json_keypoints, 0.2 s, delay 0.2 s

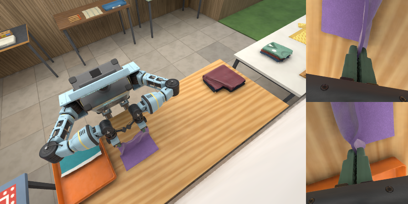R 449 -97 938, 23 0 -97, 97 0 23, 3. L 449 96 941, 23 0 -97, -97 0 -23, 3. Base. Camera 866 10 1874, -52 24 -82, 52 85 -8
{"right": {"points": [421.9, -96.5, 1054.6, 438.1, -96.5, 935.2, 460.3, -96.5, 940.4]}, "left": {"points": [422.0, 96.3, 1057.3, 438.0, 96.2, 937.8, 460.7, 96.3, 943.2]}, "base": [0.0, 0.0, 0.000]}

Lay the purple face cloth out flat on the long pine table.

{"right": {"points": [388.3, -97.0, 1019.1, 403.6, -97.3, 899.6, 424.1, -97.4, 904.1]}, "left": {"points": [388.9, 97.1, 1021.9, 401.5, 97.0, 901.9, 426.3, 97.0, 907.2]}}
